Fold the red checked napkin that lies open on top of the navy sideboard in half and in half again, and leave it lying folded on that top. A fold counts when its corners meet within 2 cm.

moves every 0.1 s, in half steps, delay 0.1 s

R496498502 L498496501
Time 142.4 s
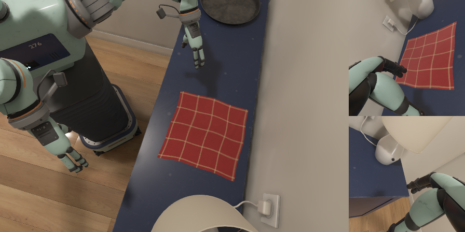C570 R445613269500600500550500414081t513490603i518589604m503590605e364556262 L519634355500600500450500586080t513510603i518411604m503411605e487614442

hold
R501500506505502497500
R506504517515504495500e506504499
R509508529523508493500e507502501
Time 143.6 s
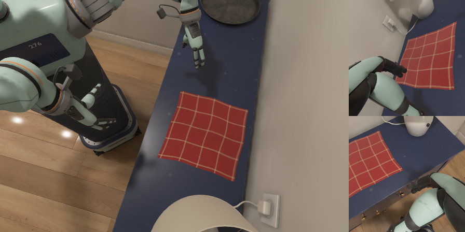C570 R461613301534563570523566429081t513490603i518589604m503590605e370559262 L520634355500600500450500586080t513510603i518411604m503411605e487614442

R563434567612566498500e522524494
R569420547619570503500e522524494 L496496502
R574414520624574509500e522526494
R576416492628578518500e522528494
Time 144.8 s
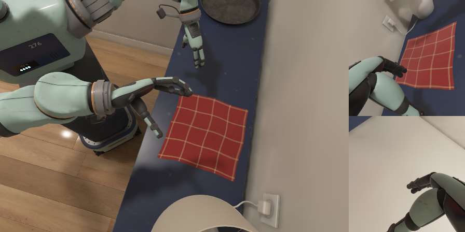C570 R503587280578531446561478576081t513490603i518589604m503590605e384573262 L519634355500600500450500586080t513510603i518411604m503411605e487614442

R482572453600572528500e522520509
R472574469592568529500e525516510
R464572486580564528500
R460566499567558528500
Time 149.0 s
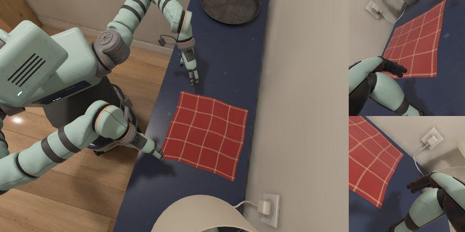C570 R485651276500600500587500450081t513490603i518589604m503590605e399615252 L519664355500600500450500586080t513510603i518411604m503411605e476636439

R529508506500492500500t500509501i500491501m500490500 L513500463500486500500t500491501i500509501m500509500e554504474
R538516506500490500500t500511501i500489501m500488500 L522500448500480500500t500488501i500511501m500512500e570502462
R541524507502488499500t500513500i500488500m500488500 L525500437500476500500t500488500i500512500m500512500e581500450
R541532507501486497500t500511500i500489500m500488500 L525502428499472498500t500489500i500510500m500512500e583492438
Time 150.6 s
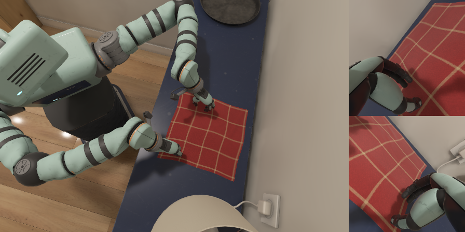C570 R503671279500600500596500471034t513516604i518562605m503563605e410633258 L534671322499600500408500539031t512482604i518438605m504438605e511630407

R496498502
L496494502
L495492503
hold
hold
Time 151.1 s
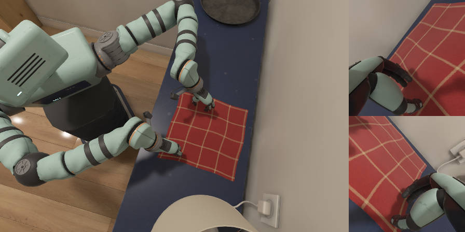C570 R503672279500600500596500471034t513516604i518562605m503563605e410633258 L533670322499600500408500539033t512484604i518438605m503437605e511630407

hold
R498510501
R498522501
R498524501
R498522501
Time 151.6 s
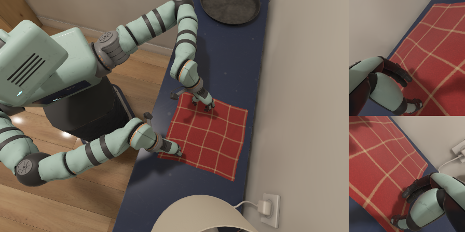C570 R503674279500600500596500471034t513516604i518562605m503563605e411635258 L533670322499600500408500539033t512484604i518438605m503437605e511630407

R496516502
R496512502
R496508500500502500500
hold
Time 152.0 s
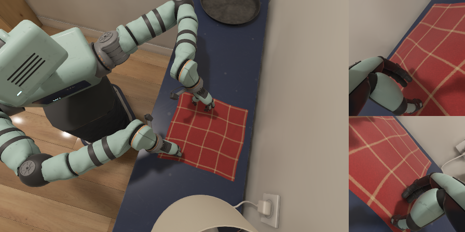C570 R503678279500600500596500471034t513516604i518563605m503563605e411637258 L533670322500600500408500539033t512484604i518438605m503437605e511630407

R497506499500500500500
hold
Rm500500501
R497504499
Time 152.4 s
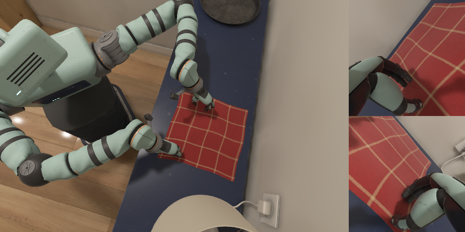C570 R503678279500600500596500471034t512516604i518563605m504562605e411637258 L533670322499600500408500539033t512484604i518438605m503437605e511630407

R497502499i500500501
Rt501500501
hold
R496502500
Rm500501500
R496502500
R479502499500502500500
R458502496500506500500t500499500i500500499
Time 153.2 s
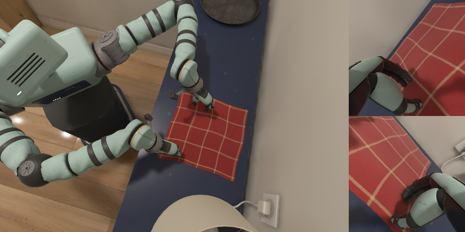C570 R503678279500600500596500471034t513517605i518563606m504563605e410637258 L533670322499600500408500539033t512484604i518438605m503437605e511630407

R441502493500508500500t500498500
R435502493501508502500
R435502493501508502500t499496500
R441502493499508503500
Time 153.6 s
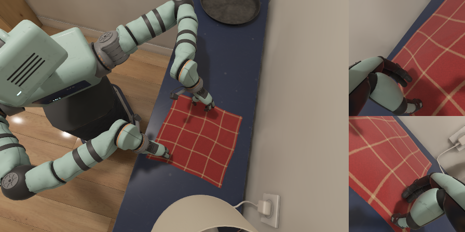C570 R490678277501600500594499465033t513518605i518562605m504563605e403635250 L533670322499600500408500539033t512484604i518438605m503437605e511630407

R451502495499506503500t499496500m500499500
R463498498501506502500
R485482496502504499500
R506462490504502498500
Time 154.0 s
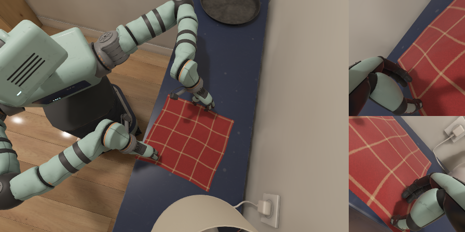C570 R482677276500600500592500461035t513515604i518563605m504562605e397633244 L533670322499600500408500539033t512484604i518438605m503437605e511630407

R531454481t500501500
R551460473504500498500t500502500
R564472467505502496500
R570482462505502496500
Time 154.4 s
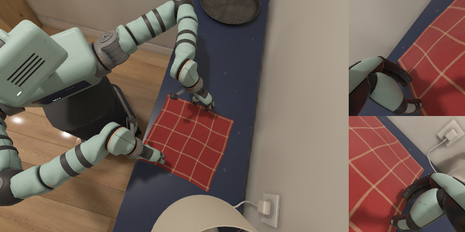C570 R489670272501600503592500460035t513515605i518563605m504562605e400631247 L533670322500600500408500539033t512484604i518438605m503437605e511630407

R565490464505502496500
R554496470502502495500
R542502476502502495500
R532504483502502495500
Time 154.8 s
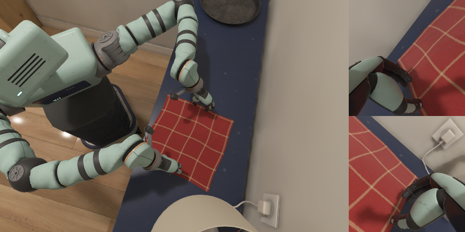C570 R504668264503600507591500459034t513516605i518563605m504562605e408633255 L533670322499600500408500539033t512484604i518438605m503437605e511630407

R515504490
R504500498501500497500
hold
R496496500499500498500
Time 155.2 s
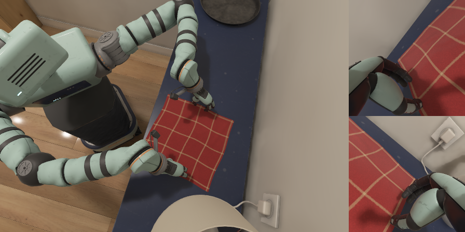C570 R508669262505600508591499458034t513516605i518563605m504562605e411635258 L533670322499600500408500539033t512484604i518438605m503437605e511630407

hold
hold
R495512503 L498510501
R491526504500502500500 L499524503501502497500
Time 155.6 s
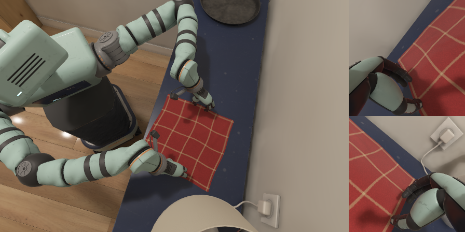C570 R508669262505600508591498458034t513516605i518563605m504562605e411635258 L533670322499600500408500539033t512484604i518438605m503437605e511630407

R491532504 L500528504
R491530504 L497526504500502500500
R493524503502502499500e498510496 L497520504
R496516502 L497514504500502500500
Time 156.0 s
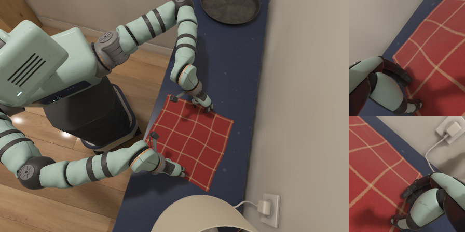C570 R507677263505600508590498457034t513516605i518563605m504562605e410639256 L534677322500600500409500541033t512484604i518438605m503437605e511631407

R497506499
Rm500501500 L498504501
R498504501500500500500
Lt501501501
hold
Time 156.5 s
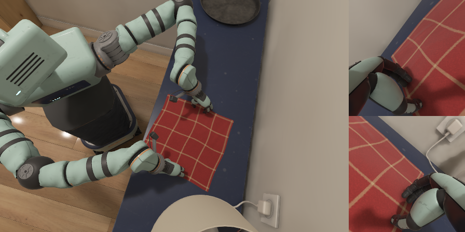C570 R506678263506599508590498457034t513516604i518563605m504562605e409639256 L533678323501600500409501541033t512484604i518437605m504437605e511631408

Rt500502500i500498500m500498500 Lt501498500i500503500m500502500
Rt500505500i500496500m500496500 Lt500495500i500505500m500504500
L498502501i500505500m500504500
R499502498i500496500m500496500 L498500501i500505500m500504500
R499502498499500498500t500504500i500496500m500496500 Lt500495500i500505500m500504500
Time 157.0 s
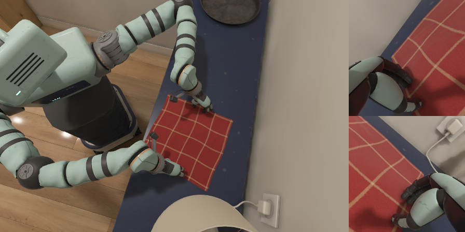C570 R506678263506599508590498457028t513519604i518559605m504560605e409639256 L533678323500600500409500541028t512481605i518441605m504441605e511631408

Rt500504500i500496500m500496501 Lt500495500i500505500m500504500
Rt500504500i500496500m500496501 Lt500495500i500505500m500504500
R498502501499500498500t500505500i500496500m500496500 Lt500495500i500505500m500504500
Ri500496500m500495500 Lt500495500i500505500m500504500
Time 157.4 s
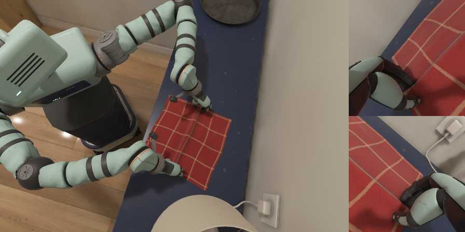C570 R507678263507599508590498457020t513522605i518555605m504555605e409639256 L533678323500600500409500541018t512477605i518446605m504445605e511631408

R497502499499500498500t500504500i500496500m500496500 Lt500495500i500506500m500505500
Rt499504500i500496500m500496500 Lt500495500i500506500m500505500
R498502501499500498500t499505500i500496500m500496500 Lt500494500i500506500m500505500
Rt499505500i500496500m500496500 Lt500494500i500506499m500505500
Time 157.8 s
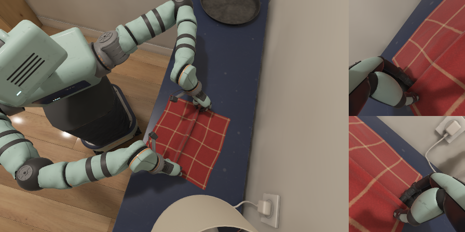C570 R506678263508599507590496457011t513526605i518550605m504549605e409639255 L533678323500600500409500541007t512472605i518453606m504451605e511631408

Rt500505500i500496500m500496500 Lt500494500i500506499m500505500
Rt500505500i500495500m500496500 Lt500494500i500505499m500505500
R499504498t500505500i500495500m500496500 Lt500497499i500505498m500505500
Rt499505500i500495500m500496501 Lt500498499m500506500
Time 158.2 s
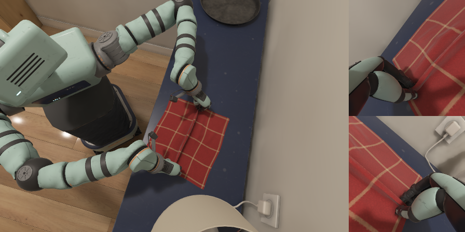C570 R506678263508599507590496457000t513532605i518545605m504544605e409639255 L533677323500600500409500541000t512468606i518457606m504456606e511631408

Rt499501499i500494498m500496500 Lt501486496i499508497m500503498
Rt499503499i500495498 Lt504469487i497517492m501507495
Rt501521492i498487495m500495497 Lt506455474i495526484m501512491
Rt504536482i497479489m500491494 Lt507453470i495529481m501514491
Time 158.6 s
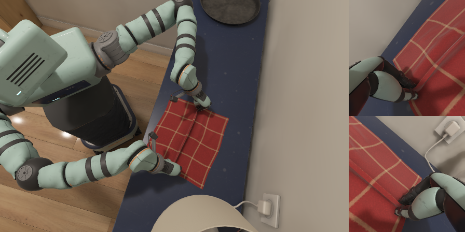C570 R507678263508599507590496457000t513530605i518542605m504541605e409639255 L533677323500600500409500541000t512468606i519459605m504459605e511631408

Rt506545471i496472482m501487491 L500500500
R496492502 L500490500
R494470501500502500500 L498474501
R486448502500506500500i496470481 L494456501501504502500
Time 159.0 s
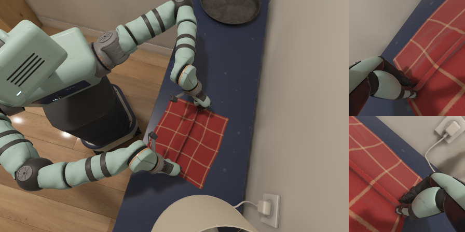C570 R506677263508599507590496457000t513534605i518543606m504539604e409639255 L534677322500600500409500541000t511465605i518458606m503459605e511631408

R472434507502510504500 L487444500503510505500
R458432509503514505500m501489493 L480438501505514506500
R447430514503516505500 L475436499507516510500
R436434515504516505500 L469434495508516512500
